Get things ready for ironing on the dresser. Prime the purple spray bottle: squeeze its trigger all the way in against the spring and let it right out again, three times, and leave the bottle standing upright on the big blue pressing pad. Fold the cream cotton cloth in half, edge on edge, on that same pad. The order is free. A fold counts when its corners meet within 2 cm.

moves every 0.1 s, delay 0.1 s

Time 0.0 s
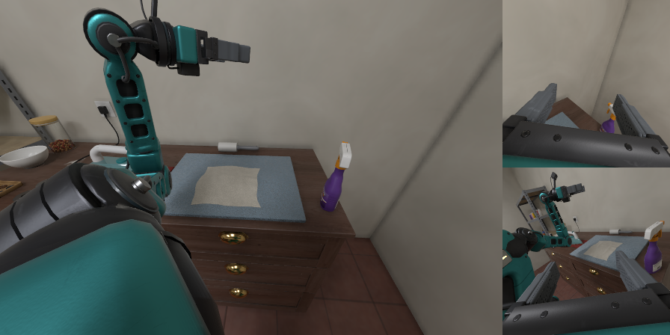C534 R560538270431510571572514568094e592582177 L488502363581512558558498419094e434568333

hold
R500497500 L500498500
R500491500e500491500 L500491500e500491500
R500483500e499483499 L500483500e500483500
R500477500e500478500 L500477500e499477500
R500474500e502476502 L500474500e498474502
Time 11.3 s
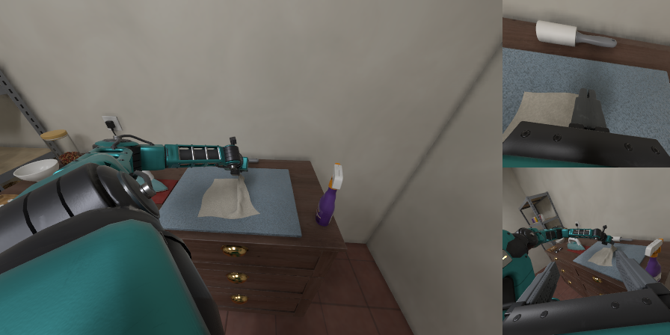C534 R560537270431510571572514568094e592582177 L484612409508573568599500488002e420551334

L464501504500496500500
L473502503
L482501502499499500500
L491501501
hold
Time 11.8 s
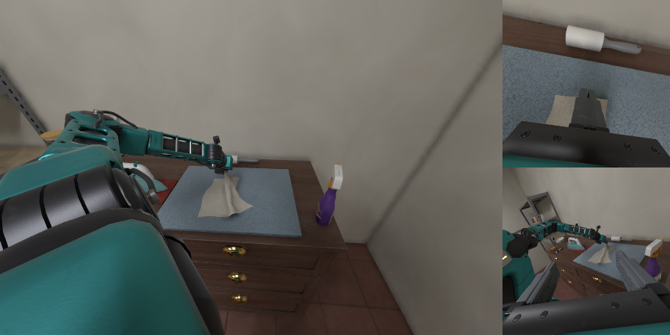C534 R560538270431510571572514568094e592582177 L467612411505573568600500493002e415536333

hold
hold
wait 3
L493506502501499500500
L486513504501498500500
L483517506501498500500
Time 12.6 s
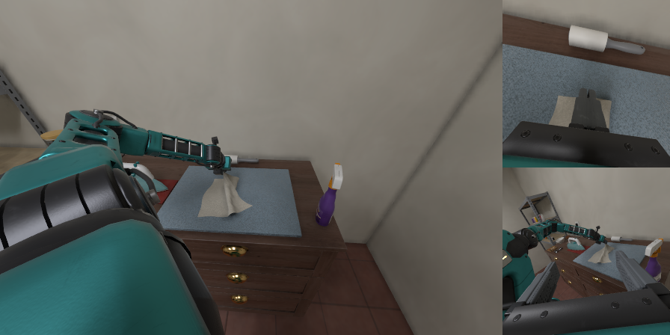C534 R560538270431510571572514568094e592582177 L464614412504573568600500494002e415536333

L483518506501498500500
L485519505501498500500
L489518504
L493515503
L495512502501500500518
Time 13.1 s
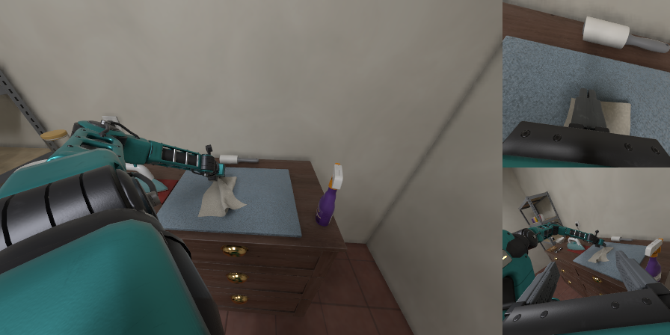C534 R560538270431510571572514568094e592582177 L457624415503572569600500496002e415541332

L497507500
hold
hold
hold
hold
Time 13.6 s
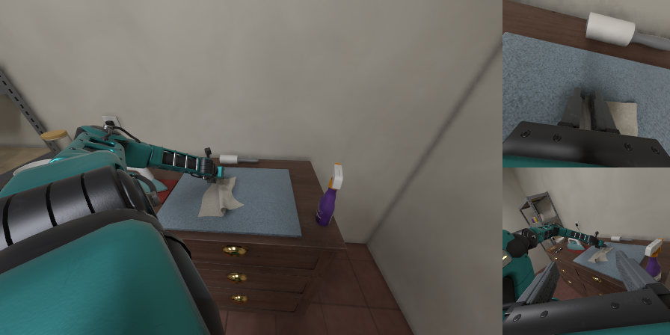C534 R560538270431510571572514568094e592582177 L456626415503572570600500496020e415544332

L500498501500500500509
L500489501
L502479499500500500514
L508472492499500501500
L515472483498501500510
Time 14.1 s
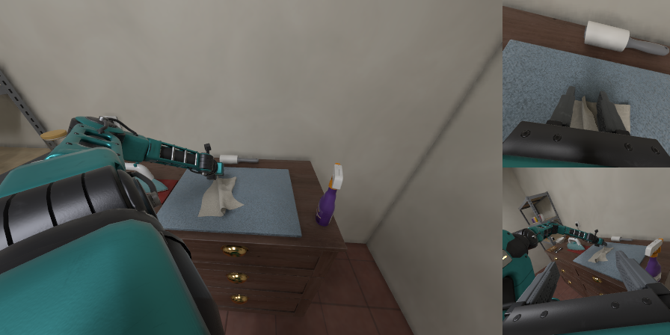C534 R560538270431510571572514568094e592582177 L456621415503572570600500496037e415539332

L525481474498503500500
L532494467497503501505
L535499464497503500500
L535499464496504500506
L535499464496504500500
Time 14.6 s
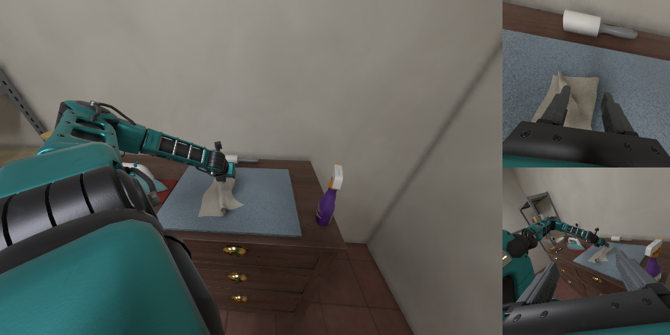C534 R560538270431510571572514568094e592582177 L472613398505575566600500491057e414531332

L535500464497504500504
L533499466497504500500
L529499469497503500500
L521500478498502500500
L514500487499501500500
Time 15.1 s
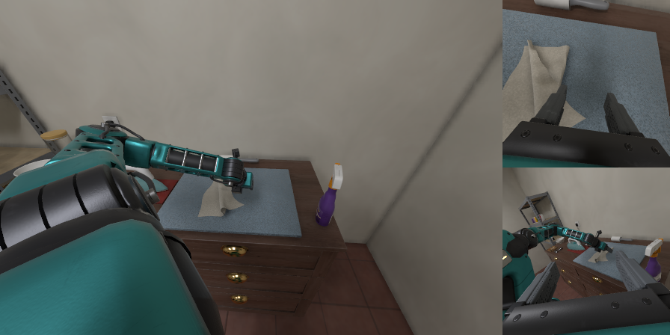C534 R560538270431510571572514568094e592582177 L489612379509579561599500485062e416543332

L506500494
L502500498500500500504
hold
hold
hold
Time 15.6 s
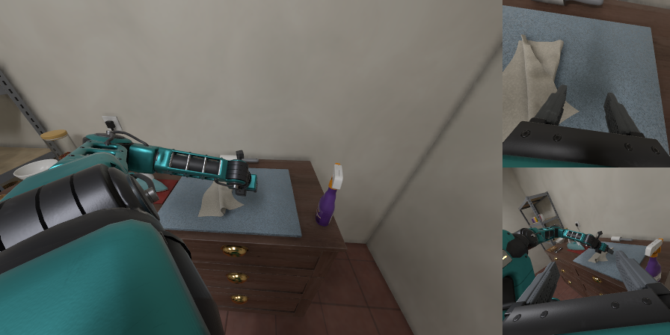C534 R560538270431510571572514568094e592582177 L492612377509579560599500484066e417548332

hold
hold
L495507497499500500487
L489514495499500500472
L485519494499499500500
L484522493498499500479
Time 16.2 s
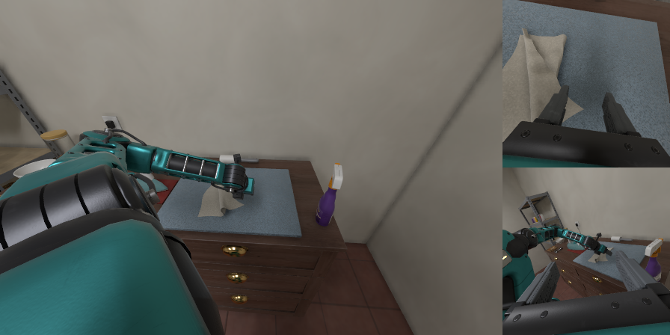C534 R560538270431510571572514568094e592582177 L490615376509580560599500484057e416546332

L488522494
L494519498
L498515499
L499512499
hold
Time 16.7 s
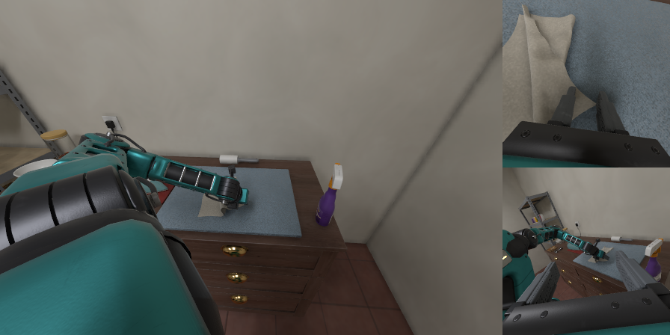C534 R560538270431510571572514568094e592582177 L484627374509581558599500485036e415547331

L500502500
hold
hold
hold
L500502500500500500490
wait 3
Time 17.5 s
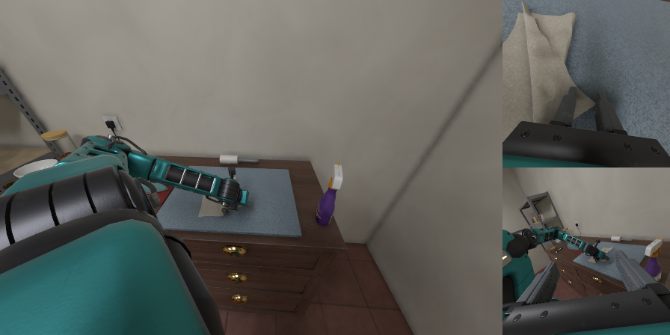C534 R560538270431510571572514568094e592582177 L484627374509580559599500485028e415549331

L500502500499500500497
hold
hold
L500502500500500500490
hold
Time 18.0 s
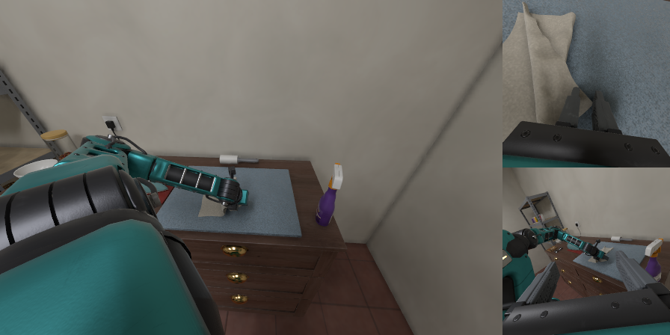C534 R560538270431510571572514568094e592582177 L484627374509581559599500485019e415549331

hold
hold
L500503499499500500493
hold
hold
hold
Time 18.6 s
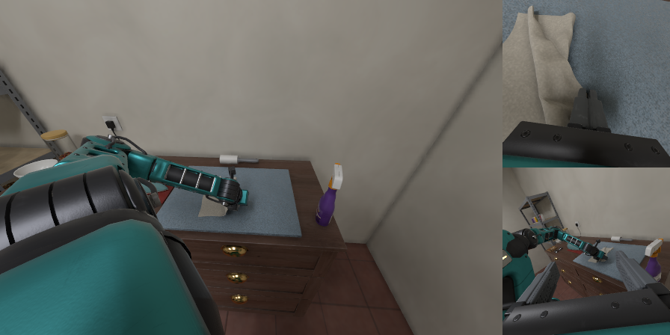C534 R560538270431510571572514568094e592582177 L484627374509581559599500485004e415549331

L500503500500500500495
hold
hold
hold
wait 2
L500495499499499500526
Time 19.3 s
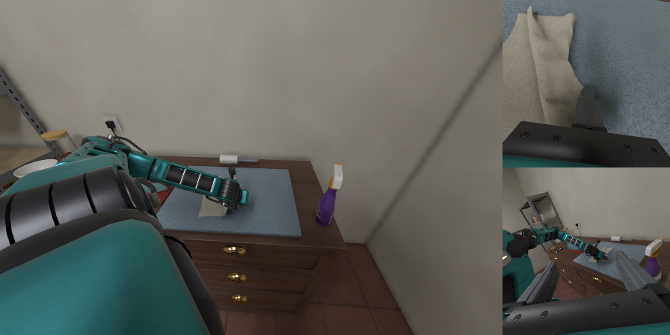C534 R560538270431510571572514568094e592582177 L484627374509580559599500485000e415549331

L500488499498499500540
L501484501499500500540
L500486500500500500540
L500492500500500500534
hold
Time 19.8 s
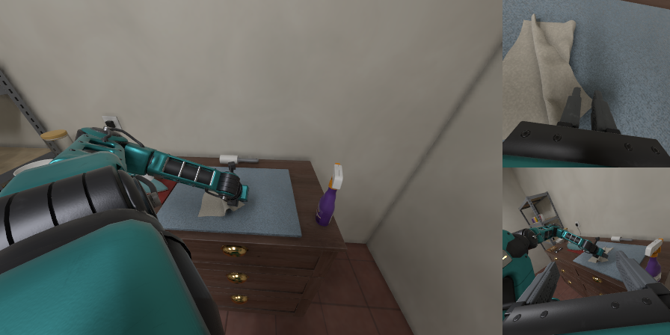C534 R560537270431510571572514568094e592582177 L484623374508581558599500486021e415544332

hold
hold
L500506501501500500488
L500513502502500500500
L499516502
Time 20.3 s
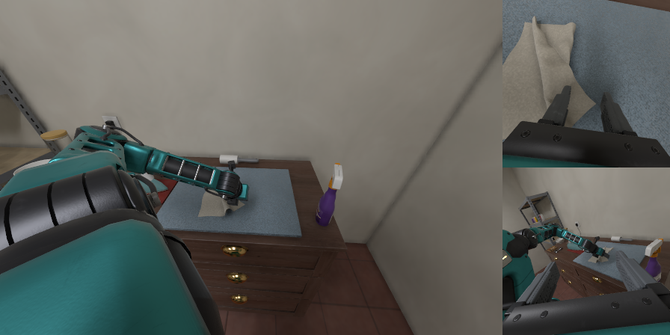C534 R560538270431510571572514568094e592582177 L484622374508581558599500486050e415544332

L500513501
L500507500
L500502499
hold
L500501500500500500497
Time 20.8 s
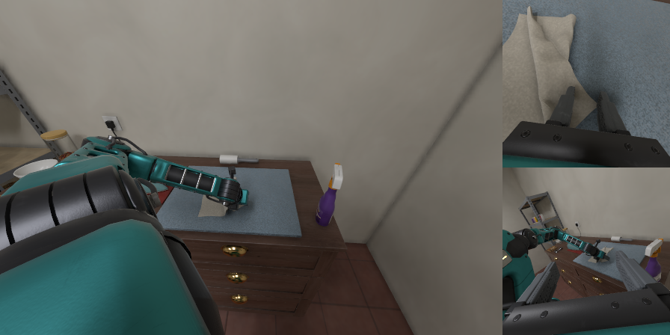C534 R560538270431510571572514568094e592582177 L484627374508580559599500486038e415549331

hold
hold
hold
L499501500500500500496
hold
hold
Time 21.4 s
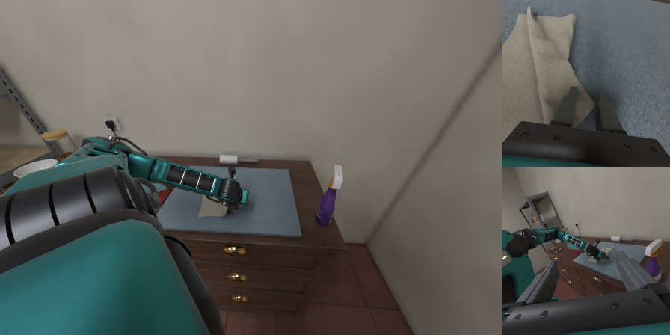C534 R560538270431510571572514568094e592582177 L484627374509580559599500486032e415549331

hold
L500502500499500500493
hold
hold
hold
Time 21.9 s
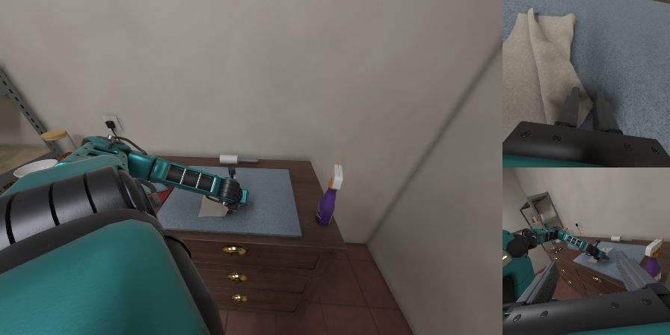C534 R560538270431510571572514568094e592582177 L484627374509580559599499486025e415549331

L499502500500500501494
hold
hold
hold
L500502500500500500494
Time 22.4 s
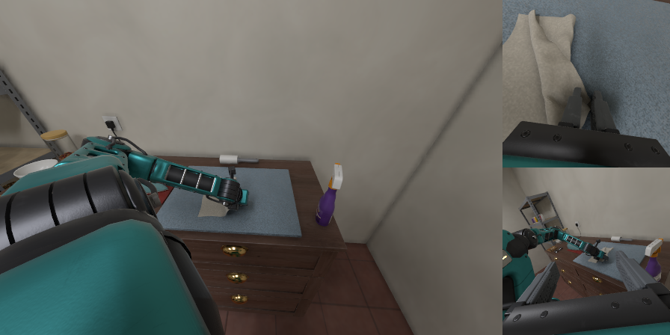C534 R560538270431510571572514568094e592582177 L484627374509580559599500486019e415549331

hold
L499502500
hold
hold
L499502500499499500495
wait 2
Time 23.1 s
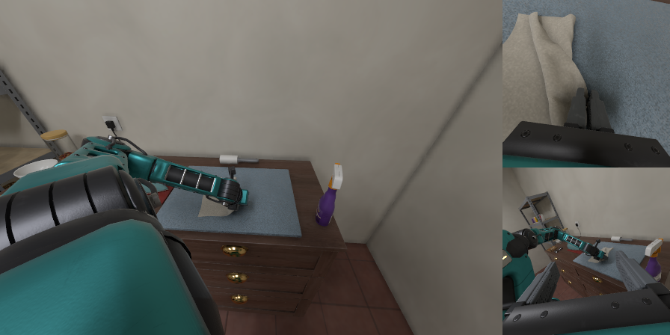C534 R560538270431510571572514568094e592582177 L484627374509580559599500486009e415549331

L499502500500500501495
L499502500500500501495
hold
hold
L498497500499497500500
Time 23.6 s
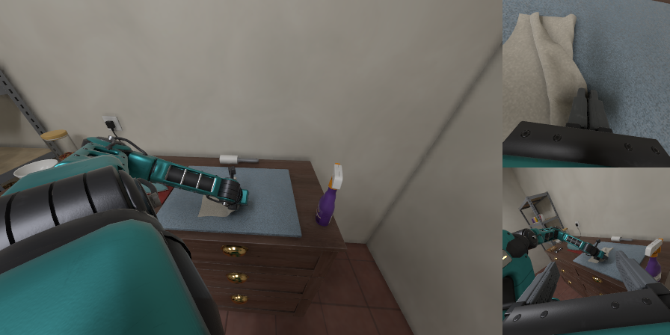C534 R560538270431510571572514568094e592582177 L484627374508580559599500486007e415549331

L496491499499493500500
L493484499500489500500
L490481498500486500500
L486482497500484500500
L483485497500483500500
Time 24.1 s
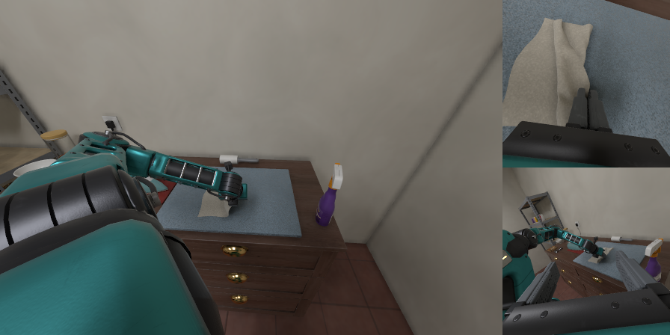C534 R560538270431510571572514568094e592582177 L480621373497581559600500505007e415547331

L481489496499483500500
L480492495500483500500
L479495494500483500500
L477497495500483500500
L475500494500484500500
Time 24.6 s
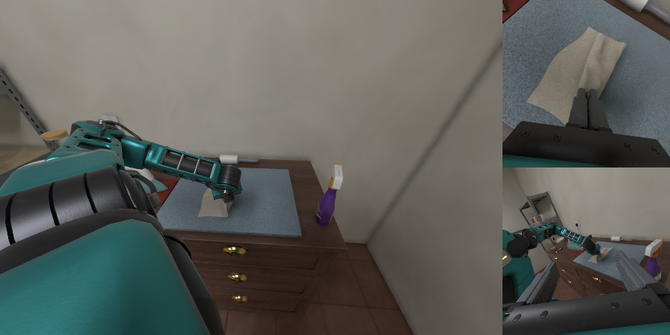C534 R560538270431510571572514568094e592582177 L469616371479581555593500537007e415541332

L474502493500484500500
L474504493500485500500
L476506494500486501500
L482505495500490501500
L488503497500494500500
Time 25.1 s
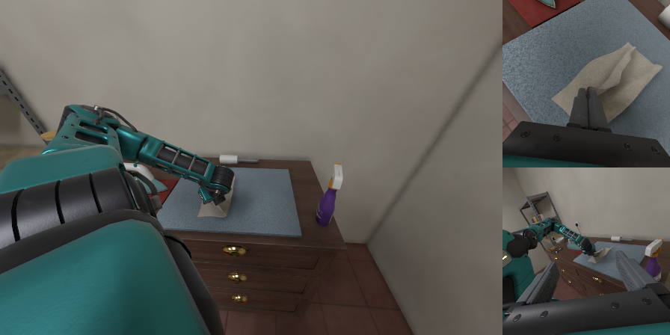C534 R560538270431510571572514568094e592582177 L456617367464581547579500561005e414533332

L495501498499497500500
hold
L500500500500500500500
hold
hold
